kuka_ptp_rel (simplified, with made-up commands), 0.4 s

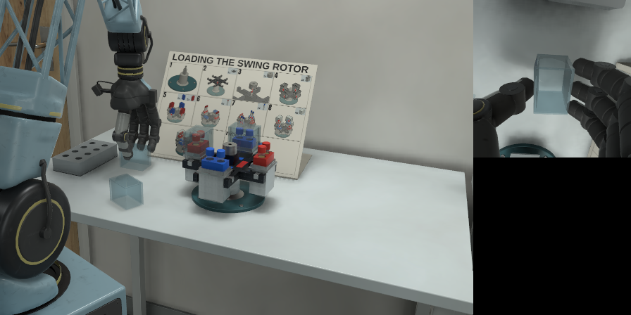R joints -19 20 19 113 -9 47 19, 541 335 67, 3 2 -100, 91 41 3, 41, tips 0 -33 175, 30 32 178, 0 32 178, -30 31 178. Torso joints 322. Base. Camera -213 -663 514, 70 61 -36, 67 -74 3

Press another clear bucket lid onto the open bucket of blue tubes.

PTP_REL {A1 0.73, A2 -3.06, A3 0.60, A4 -2.37, A5 1.69, A6 5.20, A7 -1.49}
GRIP(26.3)
